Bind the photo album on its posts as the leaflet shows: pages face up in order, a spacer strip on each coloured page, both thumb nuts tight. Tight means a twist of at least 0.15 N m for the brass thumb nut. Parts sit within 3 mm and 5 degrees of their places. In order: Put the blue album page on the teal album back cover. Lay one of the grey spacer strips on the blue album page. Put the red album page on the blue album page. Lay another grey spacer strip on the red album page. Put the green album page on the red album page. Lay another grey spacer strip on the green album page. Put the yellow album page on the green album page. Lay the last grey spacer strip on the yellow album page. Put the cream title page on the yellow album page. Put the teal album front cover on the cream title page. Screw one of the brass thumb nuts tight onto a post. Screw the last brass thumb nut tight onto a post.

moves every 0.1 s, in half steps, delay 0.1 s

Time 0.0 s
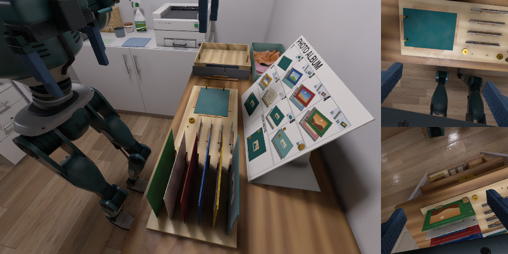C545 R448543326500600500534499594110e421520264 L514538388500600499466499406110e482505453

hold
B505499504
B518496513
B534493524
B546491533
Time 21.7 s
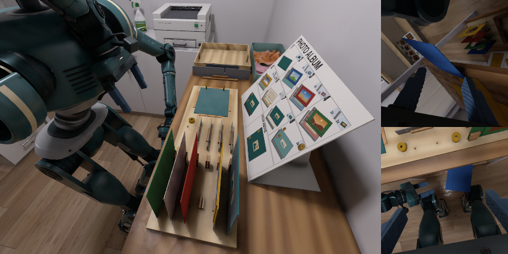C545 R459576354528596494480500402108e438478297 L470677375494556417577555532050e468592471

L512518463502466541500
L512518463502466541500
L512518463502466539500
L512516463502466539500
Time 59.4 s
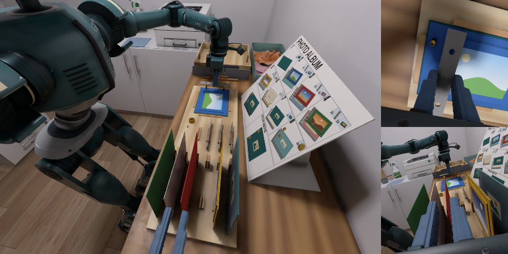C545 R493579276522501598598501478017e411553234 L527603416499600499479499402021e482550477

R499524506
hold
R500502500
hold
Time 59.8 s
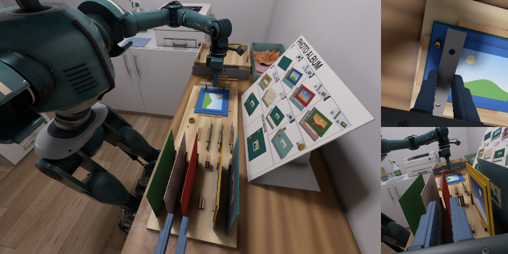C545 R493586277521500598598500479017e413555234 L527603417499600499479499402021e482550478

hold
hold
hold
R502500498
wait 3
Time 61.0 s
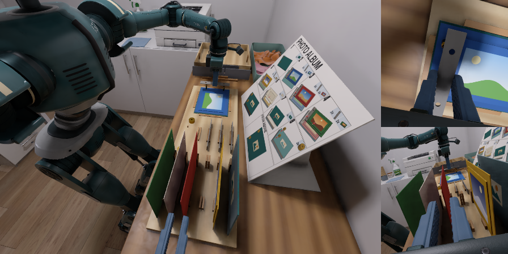C545 R493588278521500598598500479017e414556234 L527604420499600499479499402021e480550479

R504528523 L503504509
R504524523 L502504502
R504520525 L500506500
R506520525 L498508500
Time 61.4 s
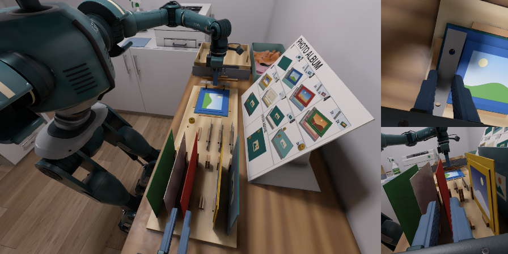C545 R494594283521500598598500479017e416559235 L528605422499600499479499402021e479550480

R506518525 L498510502
R503514519 L500512502
R500508512 L500514502
R501504506 L500516502
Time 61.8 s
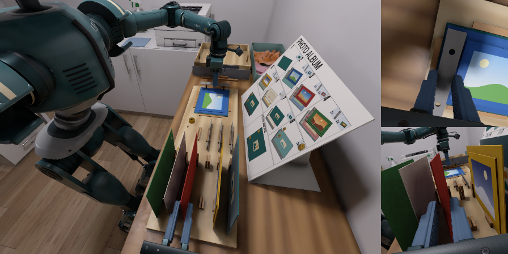C545 R495598287521500598598500479017e418560236 L527606422499600499479498402021e479551480

hold
hold
R502500500500500500483
hold
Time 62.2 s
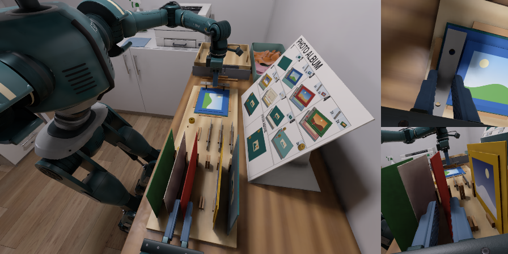C545 R495598288521500598598499479017e418561236 L527606422500600499479498402021e479551480

hold
hold
hold
hold
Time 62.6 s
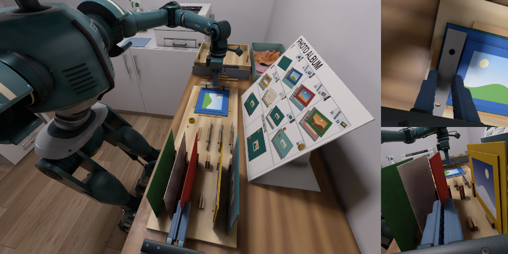C545 R495598288521500598598499479002e418561236 L527606422500600499479499402021e479551480

L500506502
L500498502
L499490504
L499484504
L502486502
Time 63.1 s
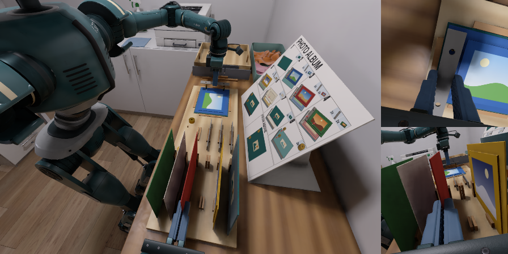C545 R495598288521500598598500479002e418561236 L527605422499600499479499402021e479551480

L500494498
L499500492
L497502483
L496500477
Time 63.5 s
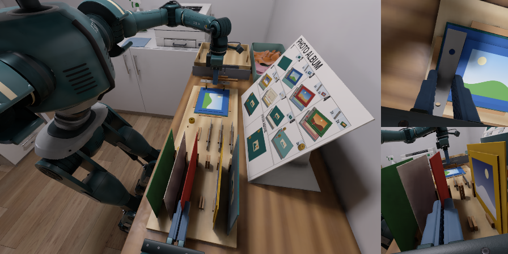C545 R495598288521500598598499479002e418561236 L527604421499600499480499402021e479550480

L496498477500502500500
hold
L499500496
hold
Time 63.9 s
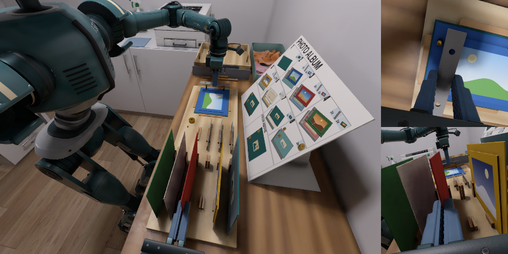C545 R495598288521500598598499479002e418561236 L527603418499600499479499402021e481550478

hold
hold
hold
L500502500
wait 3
L503502507
L506504513
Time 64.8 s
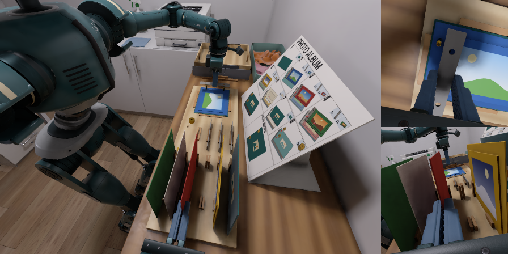C545 R495598288521500598598499479002e418561236 L526604417499600499479499402021e481550478

L505504517
L503504517
L504504513
L503504507
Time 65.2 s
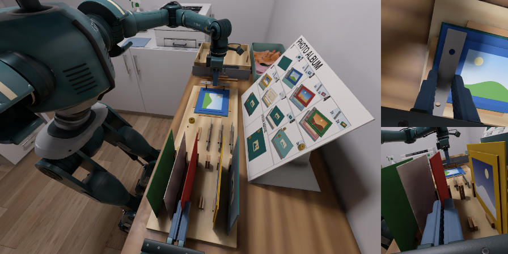C545 R495598288521500598598500479002e418561236 L527604420499600499479499402021e480551479

L502506502
L500506500
L500508500500498500500
L500510500
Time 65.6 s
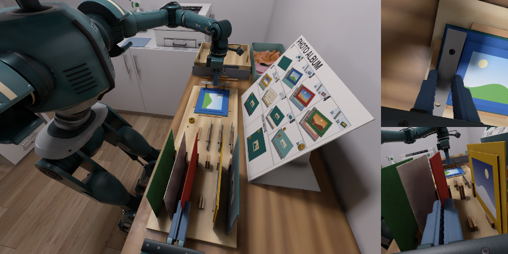C545 R495598288521500598598499479002e418561236 L528606421499600499479499402021e480551480

L500514500
L500514500
hold
hold
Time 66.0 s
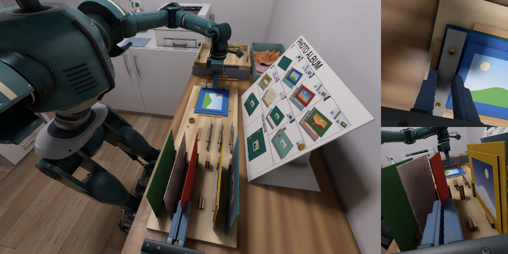C545 R495598288521500598598499479002e418561236 L528608421499600499480499402021e480552480

hold
R500484500 L500500500
R500466500e491480494 L502502500
R502440502 L500508500
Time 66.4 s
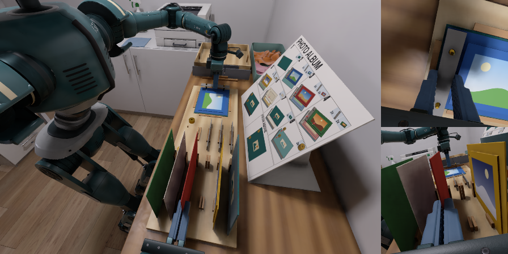C545 R495597288521500598598500479002e418560236 L528608421499600499480499402021e480552480

R501420506 L500516500500502500500
R501402516 L500520500
R502392529 L500518500500500500514
R506386539502500502500 L498512500500500500509
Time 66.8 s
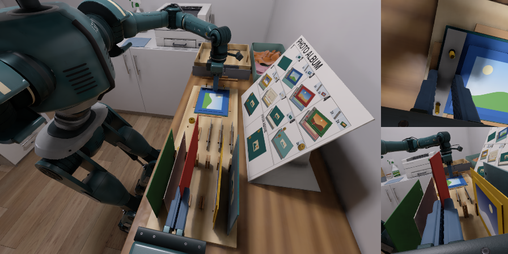C545 R495581290521500598598500479002e413554234 L528611421499600499479499402021e480553479

R513390545501500508500
R518426551500504524500
R521466562502508541500e514484500
R522492568504510553500e520484501
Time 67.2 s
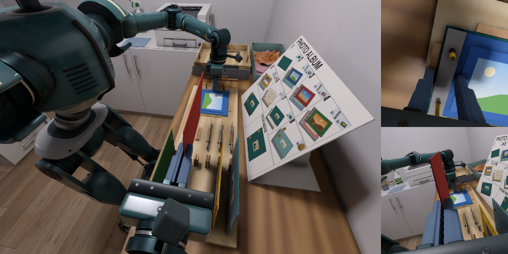C545 R498560299522503598597507478002e412550234 L528612421499600499479499402030e480553480

R523500571501510557500e528484502 L500500500
R521504570501512559500e534484503 L500486500
R521506570501512559500 L500468500500500500504
R520504568501512559500 L496442501
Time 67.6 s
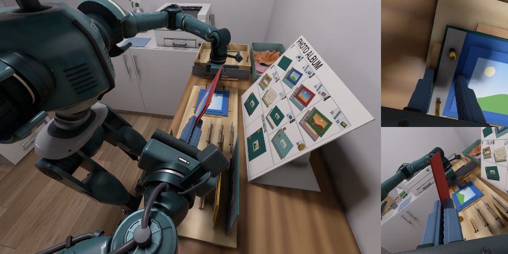C545 R502560314527511596584545471002e417546234 L528611421499600499479499402030e480553480

R520502566501510559500 L492424499500500500512
R520500566503510559500 L485414492
R522500566503512559500 L480414487500500500508
R522504566501512559500e560448530 L482432487
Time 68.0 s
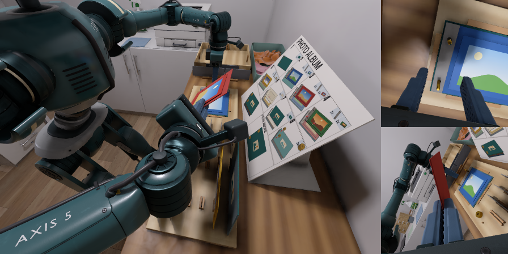C545 R506560329527522594555576467002e428541237 L526597421500600499479499402046e479549480

R522508568501510557500e565444539 L487456492
R521512574501510557500e568450545 L495480495
R518520580499510555500 L498494498
R520536590499508542500
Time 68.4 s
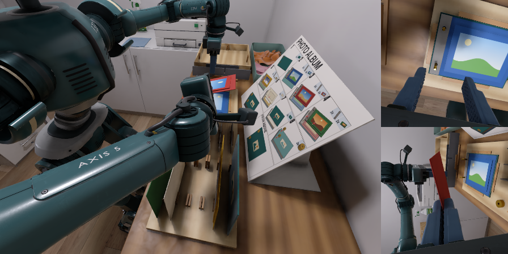C545 R510562344522531592516592465002e442530245 L523586419500600499479499402051e480546480

R523556601502506529500
R520574604502504514500
R517580600
R514578591
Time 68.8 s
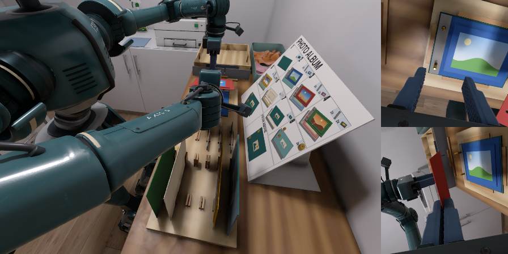C545 R515573364518536591493593464002e459531258 L523586419500600499479499402051e480545480

R515570581
R513552561
R508534538
R506514515
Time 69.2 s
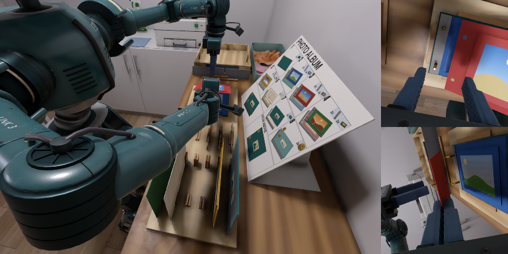C545 R518587381518536591493593464002e470542271 L523586419500600499479499402051e480545480

R501504504
hold
hold
R503500509
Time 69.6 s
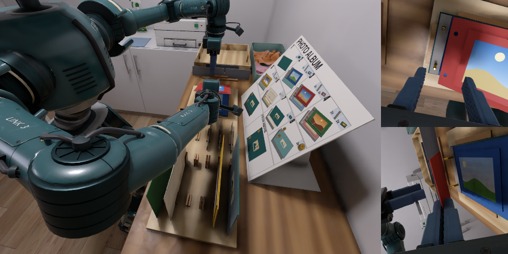C545 R518589383519536591493593464002e471543273 L523586419500600499479499402051e480545480

R503502519
R504504525502500502500
R504506523
R503506517
